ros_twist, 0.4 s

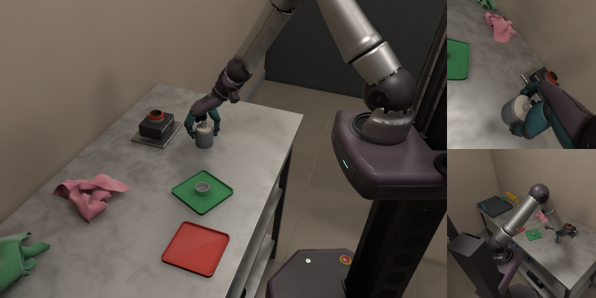R 496 -240 41, -1 4 -100, 100 6 -1, 53, tips 15 11 124, 24 79 125, 6 78 125, -10 43 56, -22 42 51. Base. Camera 483 784 766, -4 -79 -61, -100 4 2

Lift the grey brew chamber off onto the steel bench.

twist: {linear: {x: 0.000, y: 0.002, z: 0.013}, angular: {x: 0.00, y: 0.00, z: 0.00}}
gripper: {position: 0.068}
thumb: {thumb_x: 0.000, thumb_y: -0.034, thumb_z: 0.001}
index: {index_x: 0.001, index_y: 0.030, index_z: 0.001}
middle: {middle_x: 0.000, middle_y: 0.032, middle_z: 0.001}
ring: {ring_x: 0.001, ring_y: -0.001, ring_z: 0.003}
little: {little_x: -0.001, little_y: -0.002, little_z: 0.002}
cmd_vel: {linear: {x: 0.000, y: 0.000}, angular: {z: 0.000}}
